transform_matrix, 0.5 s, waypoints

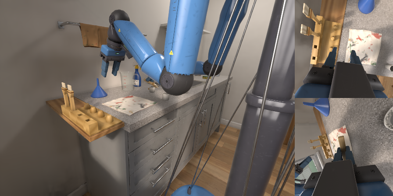R 516 -127 1021, 26 71 -66, -6 -67 -74, 15. L 454 217 1112, 42 1 -91, 1 -100 0, 45. Base. Camera -110 573 1199, 64 -70 -31, -74 -68 1
right matrix: 0.964 -0.055 0.262 0.516 -0.230 -0.670 0.706 -0.127 0.136 -0.740 -0.658 1.021; gripper: 0.015
left matrix: 0.907 0.012 0.420 0.454 0.009 -1.000 0.009 0.217 0.420 -0.004 -0.907 1.112; gripper: 0.045
base: 0.000 0.000 0.000

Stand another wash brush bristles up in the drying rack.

right matrix: 0.866 -0.496 0.064 0.509 -0.315 -0.442 0.840 -0.083 -0.388 -0.748 -0.539 1.024; gripper: 0.000
left matrix: 0.908 0.011 0.420 0.450 0.008 -1.000 0.007 0.176 0.420 -0.003 -0.908 1.115
